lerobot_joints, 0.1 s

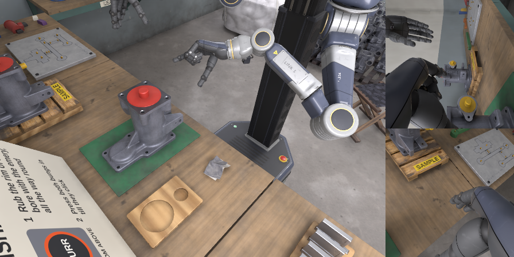R joints 56 99 -58 94 75 -112 99, 499 -294 269, 11 33 -94, 47 -85 -24, 96, tips 15 -12 123, 21 106 124, 4 106 125, -13 107 122, -28 104 102. L joints 29 58 -82 124 16 -56 -6, 447 -70 171, 81 -16 -57, -3 95 -31, 72, tips 15 12 123, 15 -106 124, 6 -44 74, -10 -40 66, -22 -39 59. Torso joints 480. Camera 891 413 602, -47 -49 -73, -72 69 0
{"right_j1.pos": 55.8, "right_j2.pos": 99.3, "right_j3.pos": -57.9, "right_j4.pos": 93.5, "right_j5.pos": 75.0, "right_j6.pos": -112.2, "right_j7.pos": 98.7, "right_grip.pos": 100, "right_thumb_x.pos": 14.9, "right_thumb_y.pos": -12.0, "right_thumb_z.pos": 123.1, "right_index_x.pos": 21.1, "right_index_y.pos": 105.6, "right_index_z.pos": 124.2, "right_middle_x.pos": 3.9, "right_middle_y.pos": 106.2, "right_middle_z.pos": 125.3, "right_ring_x.pos": -12.6, "right_ring_y.pos": 106.7, "right_ring_z.pos": 121.6, "right_little_x.pos": -28.2, "right_little_y.pos": 104.4, "right_little_z.pos": 102.2, "left_j1.pos": 28.6, "left_j2.pos": 57.7, "left_j3.pos": -81.6, "left_j4.pos": 124.0, "left_j5.pos": 15.9, "left_j6.pos": -56.0, "left_j7.pos": -5.7, "left_grip.pos": 75, "left_thumb_x.pos": 14.6, "left_thumb_y.pos": 12.1, "left_thumb_z.pos": 122.8, "left_index_x.pos": 14.6, "left_index_y.pos": -106.0, "left_index_z.pos": 123.5, "left_middle_x.pos": 6.3, "left_middle_y.pos": -43.8, "left_middle_z.pos": 74.5, "left_ring_x.pos": -9.8, "left_ring_y.pos": -40.3, "left_ring_z.pos": 65.7, "left_little_x.pos": -21.6, "left_little_y.pos": -38.9, "left_little_z.pos": 59.2, "t1.pos": 480.1}

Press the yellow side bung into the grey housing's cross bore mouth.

{"done": true}
